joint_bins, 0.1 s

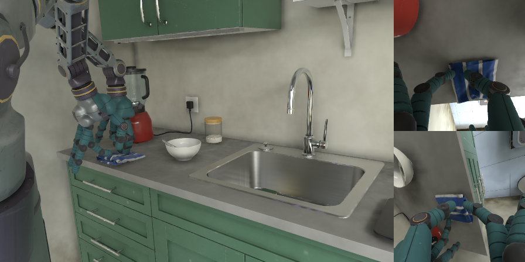R joints -44 68 5 81 -54 43 -77, 650 378 990, 36 0 -93, -89 29 -35, 19, tips 0 -25 231, 37 164 207, 0 22 235, -37 159 211. L joints 22 51 2 73 -27 51 78, 772 477 942, 0 0 -100, -14 -99 0, 24, tips 0 27 232, 37 -164 207, 0 -25 234, -37 -164 207. Torso joints 197. Camera -82 -665 1332, 75 62 -23, 63 -78 -4

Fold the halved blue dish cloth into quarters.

131 127 129 131 125 126 117 25 128 128 128 128 128 128 128 128 128 128 128 128 128 128 128 128 128 128 128 30 128 128 128 128 128 128 128 128 128 128 128 128 128
